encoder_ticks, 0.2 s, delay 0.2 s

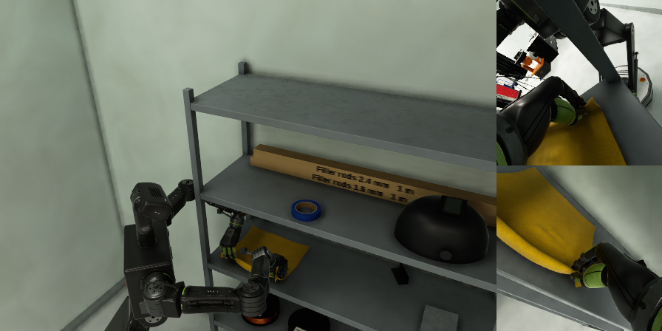R joints 95 24 -103 98 -116 46 -138, 523 23 33, 7 1 -100, 72 69 6, 0, tips 19 39 125, 26 54 126, 4 50 125, -13 47 122, -28 49 109. L joints 85 59 -90 106 -53 83 88, 351 200 35, -1 -9 -100, 69 72 -7, 0, tips 15 -37 125, 22 -51 126, 5 -51 125, -13 -47 122, -28 -49 110. Torso joints 422. Camera 119 -1385 1371, 19 86 -48, 97 -23 -4
3128,2322,873,3159,732,2571,482,0,19,39,125,26,54,126,4,50,125,-13,47,122,-28,49,109,3010,2722,1026,3256,1447,2987,3051,0,15,-37,125,22,-51,126,5,-51,125,-13,-47,122,-28,-49,110,422

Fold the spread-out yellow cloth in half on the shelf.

3137,2334,917,3167,675,2532,522,0,19,74,108,19,36,118,5,42,120,-13,47,122,-28,49,109,3024,2735,1069,3136,1572,3078,3016,0,19,-69,109,19,-31,117,5,-42,121,-13,-47,122,-28,-49,110,423
